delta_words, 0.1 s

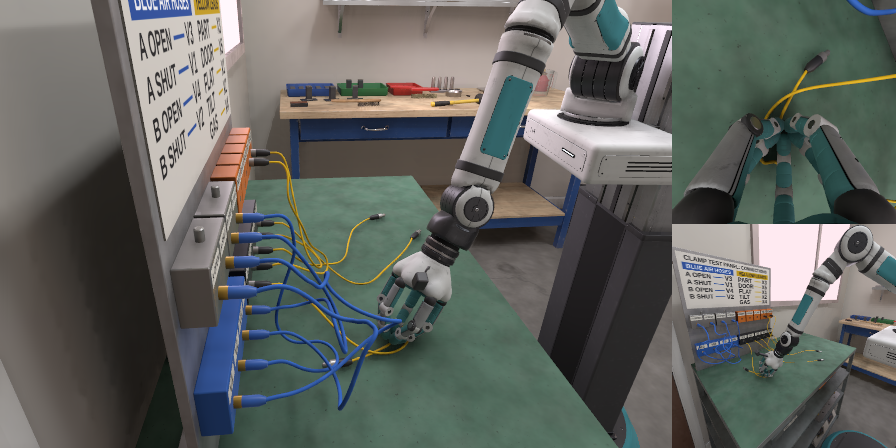R 102 502 588, -46 85 -27, -25 16 95, 7, tips 0 -12 146, 12 -4 146, 8 10 146, -5 7 144, -12 -4 146. Base. Camera 520, 0 45 90, 100 -1 0

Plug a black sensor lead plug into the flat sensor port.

R right 9 down 1 away 20 tipaway 0 open 3t500500500i501500500m500500500r497504503l500501500 B500500500
